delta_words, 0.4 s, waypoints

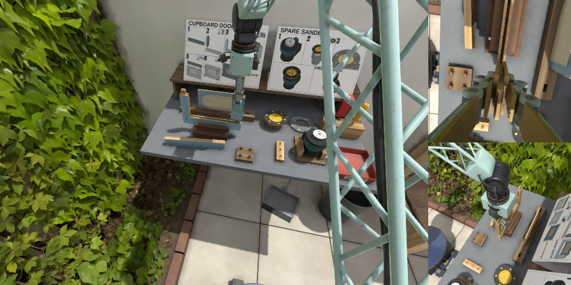R 107 565 733, 0 100 -1, 20 1 98, 19. Camera 1582, 0 75 66, 100 0 0

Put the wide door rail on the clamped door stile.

R down 16 tipaway 0 close 18
